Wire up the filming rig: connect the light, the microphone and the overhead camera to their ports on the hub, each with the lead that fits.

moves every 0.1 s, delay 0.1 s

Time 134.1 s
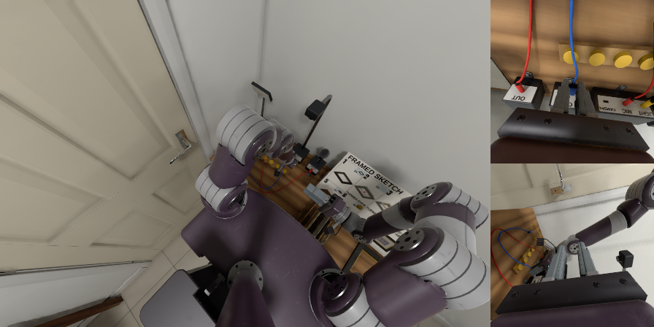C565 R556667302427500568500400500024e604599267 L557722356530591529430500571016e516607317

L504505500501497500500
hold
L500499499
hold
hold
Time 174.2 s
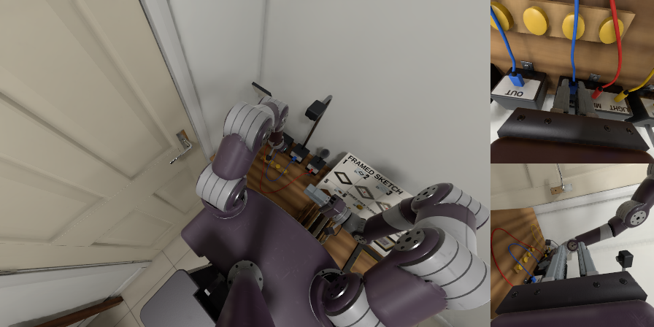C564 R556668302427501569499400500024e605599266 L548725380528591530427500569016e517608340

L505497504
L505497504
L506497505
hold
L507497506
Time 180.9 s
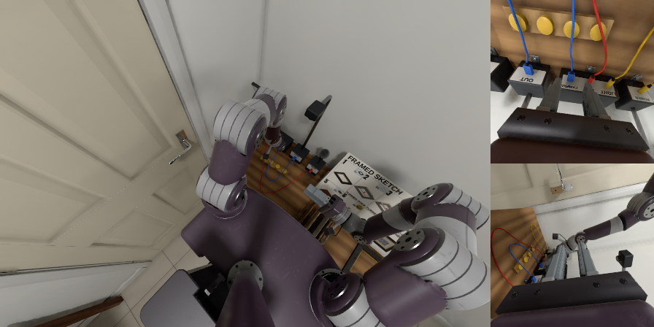C565 R556668301427500569500400500024e604599266 L542713376530590532427500569042e512596336

L478481484502500498510
L476480484502499498500
L477479484502499498506
L481482485
L485486488501500499503
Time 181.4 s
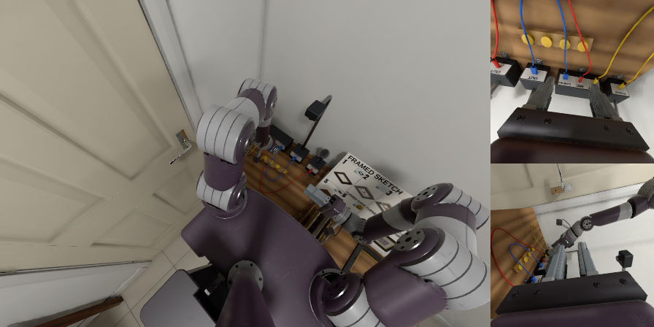C565 R556668301427500569500400500024e605599266 L530702368533587535427500568067e503585331

L489489491
L492492493
L495496496500500500500
hold
hold
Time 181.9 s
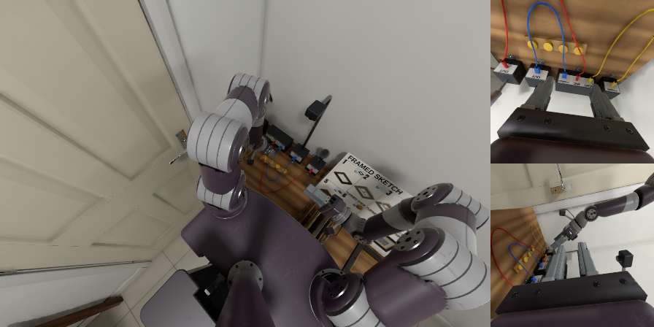C564 R556668302427501569500400500024e605599266 L525697364534587536427500568070e499579328

hold
hold
hold
hold
hold
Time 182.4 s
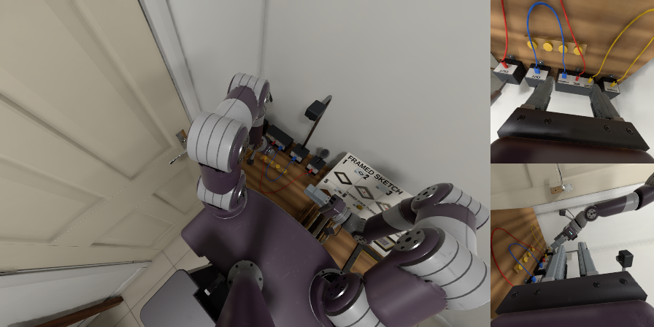C565 R556668301427501569500400500024e605599266 L525697364534587536427500568070e499579328

hold
hold
hold
hold
hold
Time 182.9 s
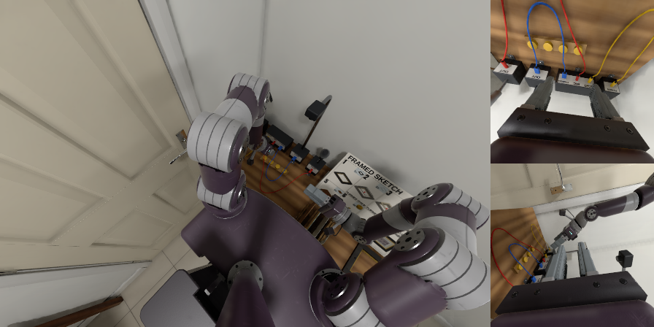C565 R556668301427501569500400500024e605599266 L525697364534587536427500568070e499579328

done
